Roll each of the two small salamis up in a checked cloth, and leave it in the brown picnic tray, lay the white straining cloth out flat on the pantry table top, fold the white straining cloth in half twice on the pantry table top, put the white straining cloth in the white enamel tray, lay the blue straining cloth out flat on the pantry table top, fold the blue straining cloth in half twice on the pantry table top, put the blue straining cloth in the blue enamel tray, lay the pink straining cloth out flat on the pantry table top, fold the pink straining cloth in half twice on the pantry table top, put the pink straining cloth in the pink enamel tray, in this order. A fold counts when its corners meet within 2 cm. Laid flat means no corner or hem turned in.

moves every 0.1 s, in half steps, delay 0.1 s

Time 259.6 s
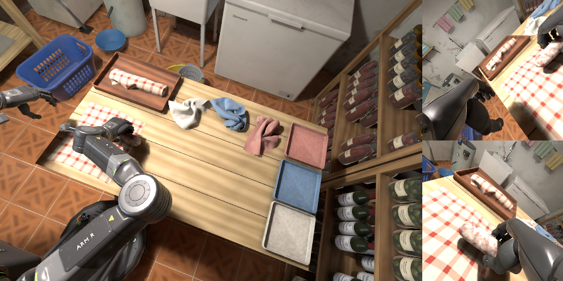C567 R423699336500600500532500595035t516521624i520572625m504571625r487572621l472570609e474624264 L359681352502600505445506417052t515486624i521419626m504420625r487419621l472417609e266625317

R423496480 L475506471
R427498479500502500500t498525493r500498500 L475506471499502501500
R430504482 L475506471499504501500
R437512483e453510536 L475506471
R449530488e457520531 L478508474497502500500
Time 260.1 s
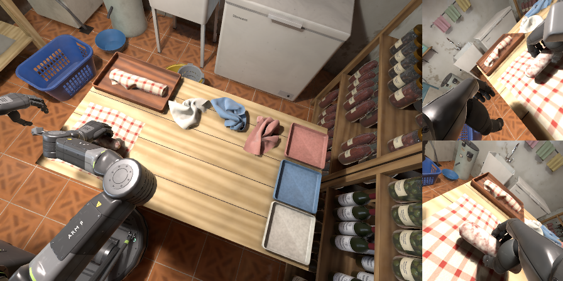C567 R404700332500600500534500594035t515521624i520572625m504571625r487572621l472570609e464626274 L352683345502600504442504418052t515486624i521419626m504420625r487419621l472417609e259626312

R463544490e467530524 L479508475
R481544494e478530515 L487506482
R496534496e492522506 L492504488
R501514499e494512503 L498500493
R503504497e500506500
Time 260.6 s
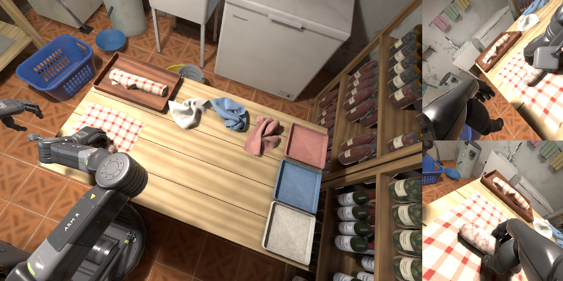C567 R397710331501600499534500594035t515521624i520572625m504571625r487572622l472570609e457632279 L348685341502600503442503419052t515486624i521419626m504420625r487419621l472417609e255627309

R500496497501500501500
hold
hold
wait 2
R504496498 L504498496
hold
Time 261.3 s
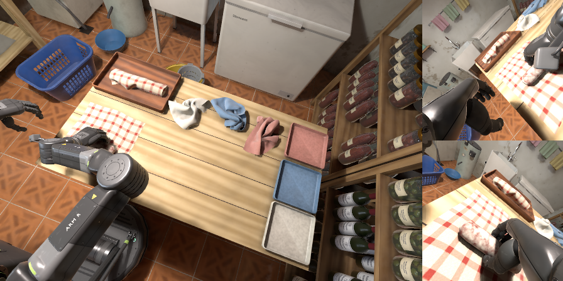C567 R397710331500600500534500594035t515521624i520572625m504571625r487572622l472570609e457633279 L348685341502600503442503419052t515486624i521419626m504420625r487419621l472417609e255627308

R503496497
hold
Rm501491497
hold
R501498499t499513498i500493499m500496499r500499500l500499500
Rt500501500i500501500m499500500r500500501l499500500
Rt500499500m500501500r500501500l500501500
Rt500499500i500502500m500502500r500502500l500502500
Rt500499500i500502500m500502500r500503499l500503500
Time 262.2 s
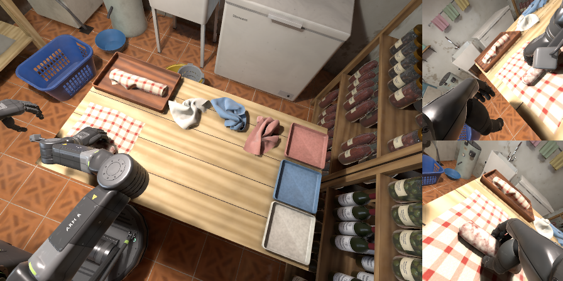C567 R397710331500600500534500594039t515519625i520573625m504572625r487572622l471571609e458633279 L348685340502600503442503419052t515486624i521419626m504420625r487419621l472417609e255627309

Rt500498500i500503500m500503500r500504500l500504500
Rt500492500i500508500m500508500r500508500l501510500
Rt500494500i500506500
R501498496l500508500
Ri501501500
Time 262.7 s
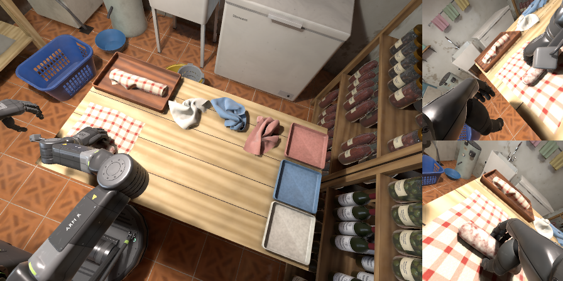C567 R397710331500600500534500594052t515513625i520580625m504580625r487580622l473580610e458633279 L348685340502600503442503419052t515486624i521419626m504420625r487419621l472417609e255627309

hold
hold
Rr501500500
hold
hold
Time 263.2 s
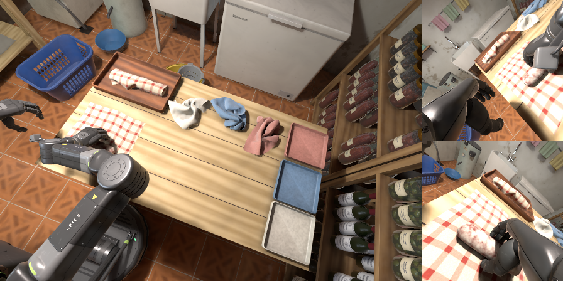C567 R397710331500600500534500594054t515512625i521581625m504581625r487582622l472584610e458633279 L348685340502600503442503419052t515486624i521419626m504420625r487419621l472417609e255627309

R500478497 L505500491
R500458497 L509504484
R503438494e505458494 L513510477
R505432488 L514514473
R513440477500496500500 L519516468
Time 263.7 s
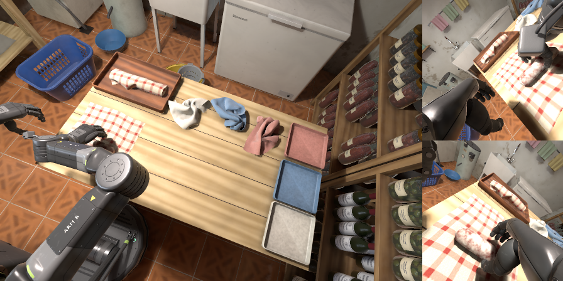C567 R397701330500600500534500594054t515512625i521581625m504581625r488582622l472584610e459628278 L350687337502600503442503419052t515486624i521419626m504420625r487419621l472417609e256628310

R521460460500490500500 L521518465
R533478443501484499500 L525518464
R540490433503482500500 L528520461
R544498426503480500500e560494441 L528520461
R542500428503480500500e557492438 L528520461e538512524
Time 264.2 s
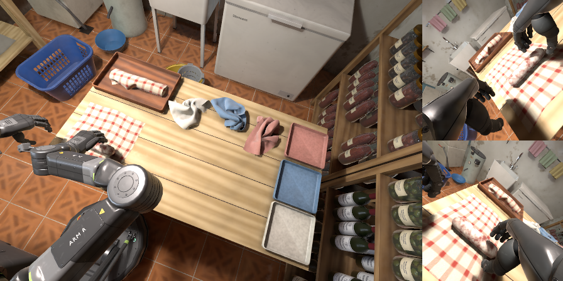C567 R404694318500600502523498597054t515512625i521581625m504581625r488582622l472584610e469622269 L356692329502600503442503419052t515486624i521419626m504420625r487419621l472417609e262630314

R540504430500482500500 L527522462499500501500e539508525
R536510435500482500500 L526524466
R528532447500488500500 L521536471
R520546461500494500500 L516540477
R509546476 L511536485
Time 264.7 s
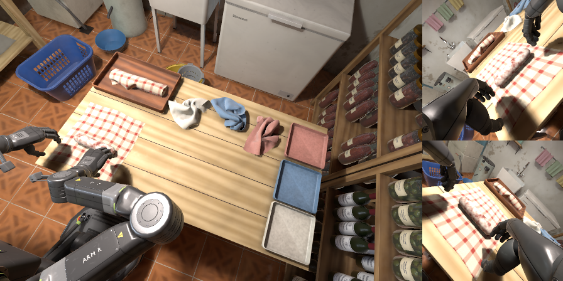C567 R413698302500600503509497600054t515512625i521581625m504581625r488582622l472584610e482623254 L362700320501600502442502419052t515486624i521419626m504420625r487419621l472417609e271635320

R504534487 L505524491
R500518494 L501512496
R500504497
hold
hold
hold
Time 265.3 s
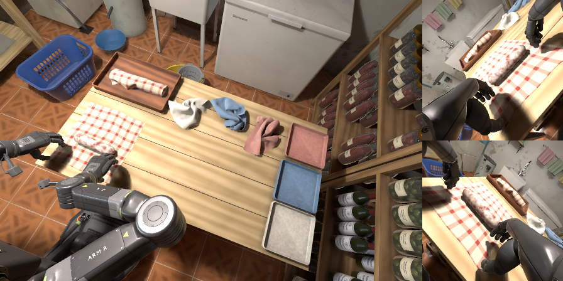C567 R414704300500600503509497600054t515512625i521581625m504581625r488582622l472584610e484629252 L363705319501600502442502419052t515486624i521419626m504420625r487419621l472417609e274639321

hold
hold
R497498500 L500498500
hold
hold
L499498499
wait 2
R500506500 L500504500
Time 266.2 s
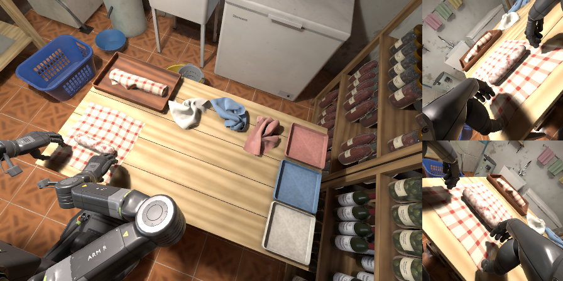C567 R414704300500600503509497600054t515512625i521581625m504581625r488582622l472584610e483629253 L363705319501600502442502419052t515486624i521419626m504420625r487419621l472417609e274639321

R500512500 L500510500
R500518500e497506506 L500518500
R501522501 L501522501
R503524503 L501522501
R500524503 L501520501
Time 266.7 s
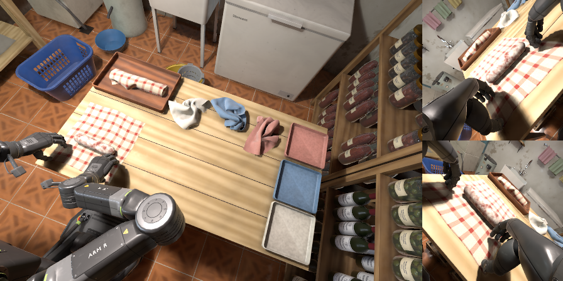C567 R414709301500600502508498600054t515512625i521581625m504581625r488582622l472584610e483631254 L363709320501600502442502419052t515486624i521419626m504420625r487419621l472417609e274641321

R499518501 L501516501e504504501
R500512500 L500510500
R501508499 L500504500
Rt501502500
L499504501
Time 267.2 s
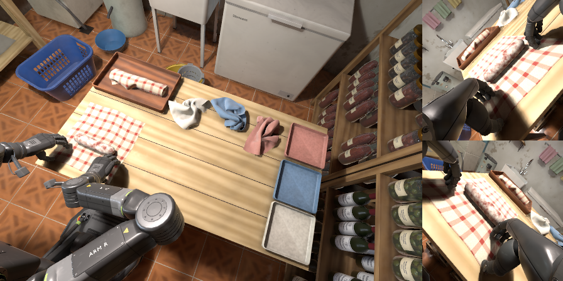C567 R414711301500600502509498600055t515511624i521581625m504581625r488582622l472584610e482633254 L363711320501600502442502419052t515487624i521419626m504420625r487419621l472417609e275642321

hold
Rt501502500
Rt500506500i500495500m500495500r500495500l500496500 Lt500495500i500505500m500505500r500505500l500505500
hold
Ri500495500m500495500r500495500 Li500505500m500505500r500505500l500505500
Ri500495500m500495500r500495500l500497500 Lt500495500i500506500m500505500r500505500l500505500
Ri500495500m500495500r500495500l500497500 Li500506500m500505500r500505500l500505500
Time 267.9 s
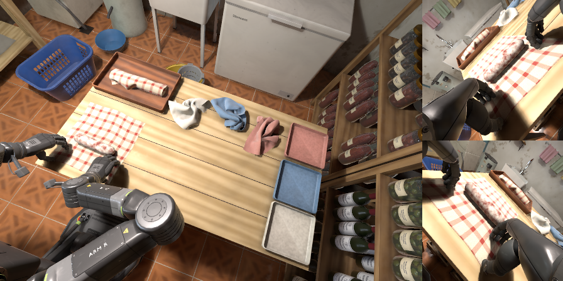C567 R414711301500600502508498600049t514512624i521576625m504577625r488577622l472580610e482633254 L363711320501600502442502419046t515485624i521424626m504425625r487424622l472422609e275642321

Rt501501500i500495500m500495500r500495500l500497500 Lt500495500i500506500m500505500r500505500l500505500
Ri500495500m500495500r500495500l500497500 Li500506500m500505500r500505500l500505500
Ri500495500m500495500r500495500l500497500 Lt501495500i500507500m500505500r500505500l500505500
Ri500495500m500495500r500495500l500496500 Lt501495500i500507499m500505500r500505500l500505500
Ri500494500m500495500r500495500l500496500 Lt501495500i500507499m500505500r500505500l500505500
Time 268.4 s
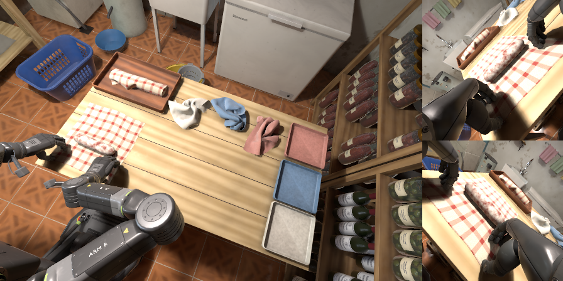C567 R414711301500600502509498600042t515512624i521569626m504569625r488569622l472576610e482633254 L363711320501600502442502419035t514483624i521433626m504432625r487431622l473430609e275642321

Ri500494500m500495500r500495500l500496500 Lt501494500i500507500m500505500r500505500l500505500
Ri500494500m500495500r500495500l500496500 Lm500505500r500505500l500505500
Ri500494500m500495500r500495500l500495500 Lt500494500i500505500m500505500r500505500l500505500
Ri500493499m500495500r500495500l500495500 Lt500494500i500507500m500505500r500505500l500505500
Ri500493499m500495500r500495500l500494500 Lt500494500m500505500r500505500l500505500
